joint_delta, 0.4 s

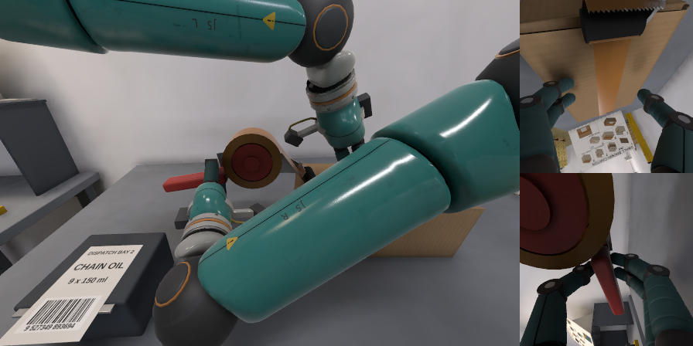R joints 79 11 -107 87 -20 -93 -58, 525 89 901, 99 16 -1, -1 1 -100, 17, tips 0 -20 145, 12 12 145, -12 16 146. L joints 88 20 -74 81 -112 55 76, 509 -171 934, 31 -48 -82, 93 -2 36, 86, tips 0 52 145, 12 -51 147, -12 -51 146. Torso joints 484. Base. Head 0 26. Camera 199 0 1072, 90 0 -44, 0 -100 0

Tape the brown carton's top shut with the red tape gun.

R509496564517486496552485t500522491i500488495m500479491 L493497488505475492514511t500500500i500477497m500500500
